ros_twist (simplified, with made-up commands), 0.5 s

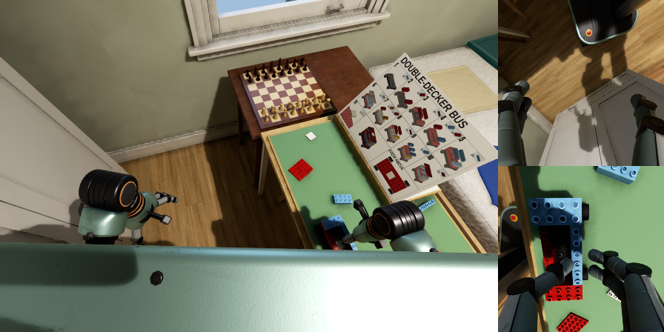R 246 -317 106, 2 -4 -100, 36 -93 4, 18, tips 0 -18 144, 12 17 147, -12 17 147. L 258 258 197, 0 0 -100, -93 36 0, 126, tips 0 75 145, 12 -74 147, -12 -74 147. Base. Camera 114 2 816, 46 1 -89, 2 -100 0

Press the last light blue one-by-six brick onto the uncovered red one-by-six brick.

right_twist: {linear: {x: 0.008, y: -0.112, z: 0.014}, angular: {x: 0.01, y: -0.04, z: 1.01}}
right_gripper: {position: 0.023}
right_thumb: {thumb_x: 0.000, thumb_y: -0.003, thumb_z: 0.002}
right_index: {index_x: 0.000, index_y: 0.004, index_z: 0.000}
right_middle: {middle_x: 0.000, middle_y: 0.003, middle_z: 0.000}
left_twist: {linear: {x: 0.000, y: -0.002, z: 0.000}, angular: {x: 0.00, y: 0.00, z: 0.00}}
left_gripper: {position: 0.126}
left_thumb: {thumb_x: 0.000, thumb_y: 0.000, thumb_z: 0.000}
left_index: {index_x: 0.000, index_y: 0.000, index_z: 0.000}
left_middle: {middle_x: 0.000, middle_y: 0.000, middle_z: 0.000}
cmd_vel: {linear: {x: 0.000, y: 0.000}, angular: {z: 0.000}}
